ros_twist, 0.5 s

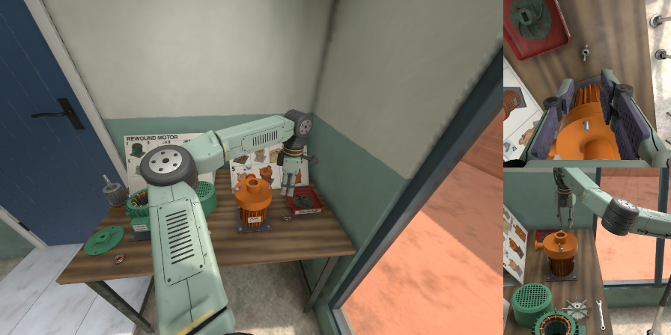R 692 -234 187, 0 0 -100, -92 39 0, 34. Base. Camera 243 -16 599, 82 -15 -56, -18 -98 0

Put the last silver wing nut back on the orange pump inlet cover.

twist: {linear: {x: -0.006, y: -0.023, z: -0.186}, angular: {x: 0.01, y: 0.00, z: -0.27}}
gripper: {position: 0.034}
cmd_vel: {linear: {x: 0.000, y: 0.000}, angular: {z: 0.000}}
